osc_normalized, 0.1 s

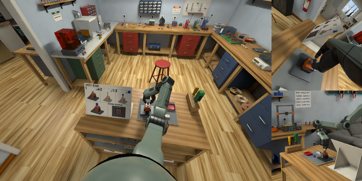R 659 -222 140, 0 -1 -100, 32 95 -1, 11, tips 21 35 149, 21 77 150, 8 54 78, -14 51 70. Base. Camera 110 -15 865, 69 -12 -71, -17 -98 0

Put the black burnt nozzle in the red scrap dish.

[0.000, 0.000, 0.000, 0.003, -0.006, -0.232, 0.71, 0.000, 0.000, 0.000, 0.000, 0.000, 0.000, 0.000, -0.003, 0.014, 0.000, -0.001, 0.008, 0.000, 0.000, 0.000]
